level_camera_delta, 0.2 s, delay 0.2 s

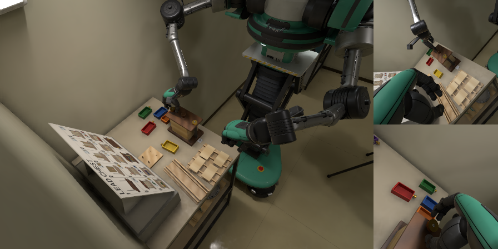R -139 732 700, -1 100 -1, -78 0 62, 36, tips 15 21 124, 24 72 125, 6 72 125, -10 40 66, -21 39 59. L 107 563 357, -7 100 -5, 58 0 -81, 13, tips 15 -33 124, 24 -61 125, 7 -61 125, -10 -40 66, -21 -39 60. Base. Camera 1672, -7 78 63, 100 9 0

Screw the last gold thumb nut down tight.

R500501502501428500499t500500500m500500500r500500500l500500500 Lt500500500i501499500m500500500r500500500l500500500 B500500500
